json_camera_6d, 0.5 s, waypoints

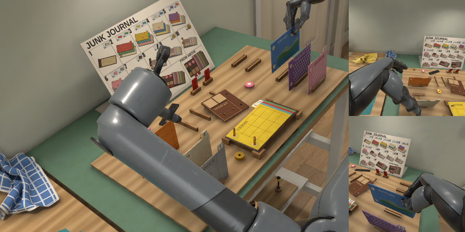R 378 -276 1289, -19 94 29, -73 -33 60, 0, tips 16 38 123, 24 50 125, 6 50 124, -13 49 121. L -51 1 823, 44 27 85, 88 6 -48, 96, tips 17 13 122, 29 -106 123, 6 -107 125, -18 -107 121. Base. Camera 1581, -14 -78 -61
{"right": {"position": [0.378, -0.276, 1.289], "rotation": [-0.657, 0.099, -0.747, -0.731, -0.329, 0.598], "gripper": 0.000, "thumb": [0.016, 0.038, 0.123], "index": [0.024, 0.050, 0.125], "middle": [0.006, 0.050, 0.124], "ring": [-0.013, 0.049, 0.121]}, "left": {"position": [-0.051, 0.001, 0.823], "rotation": [0.179, -0.961, 0.212, 0.878, 0.058, -0.475], "gripper": 0.096, "thumb": [0.017, 0.013, 0.122], "index": [0.029, -0.106, 0.123], "middle": [0.006, -0.107, 0.125], "ring": [-0.018, -0.107, 0.121]}, "base": [0.000, 0.000, 0.000]}

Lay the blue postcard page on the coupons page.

{"right": {"position": [0.358, -0.314, 1.244], "rotation": [-0.708, 0.089, -0.700, -0.698, -0.241, 0.675], "gripper": 0.000, "thumb": [0.023, 0.076, 0.102], "index": [0.022, 0.026, 0.113], "middle": [0.006, 0.039, 0.118], "ring": [-0.012, 0.045, 0.119]}, "left": {"position": [-0.051, 0.001, 0.823], "rotation": [0.179, -0.961, 0.212, 0.878, 0.058, -0.475], "gripper": 0.096, "thumb": [0.017, 0.013, 0.122], "index": [0.029, -0.106, 0.123], "middle": [0.006, -0.107, 0.125], "ring": [-0.018, -0.107, 0.121]}, "base": [0.000, 0.000, 0.000]}
